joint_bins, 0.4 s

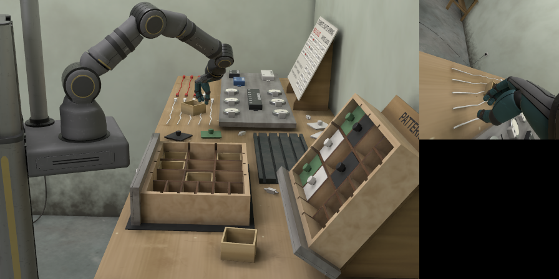R joints 1 43 19 81 35 61 -117, 499 224 93, 10 13 -99, -33 94 9, 20, tips 13 23 105, 18 55 106, 4 55 105. Torso joints 530. Base. Camera -85 -1601 593, 30 90 -32, 95 -31 1

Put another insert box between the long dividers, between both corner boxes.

90 168 128 60 110 141 152 63 128 128 128 128 128 128 128 128 128 128 128 128 128
